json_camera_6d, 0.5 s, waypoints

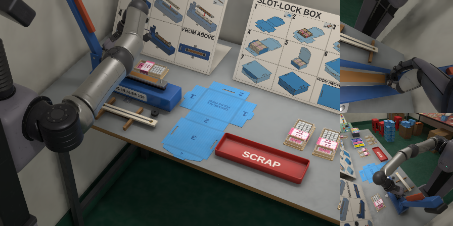R -184 -167 1908, 2 74 67, -92 28 -28, 16, tips 14 25 104, 21 52 105, 7 55 106, -8 36 47. Camera 1239, -3 -75 -67
{"arm": {"position": [-0.184, -0.167, 1.908], "rotation": [0.392, 0.609, -0.689, -0.920, 0.276, -0.279], "gripper": 0.016, "thumb": [0.014, 0.025, 0.104], "index": [0.021, 0.052, 0.105], "middle": [0.007, 0.055, 0.106], "ring": [-0.008, 0.036, 0.047]}}

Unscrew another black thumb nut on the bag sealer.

{"arm": {"position": [-0.187, -0.169, 1.907], "rotation": [0.396, 0.603, -0.693, -0.918, 0.284, -0.278], "gripper": 0.020, "thumb": [0.014, 0.022, 0.104], "index": [0.022, 0.055, 0.105], "middle": [0.007, 0.058, 0.106], "ring": [-0.008, 0.036, 0.047]}}
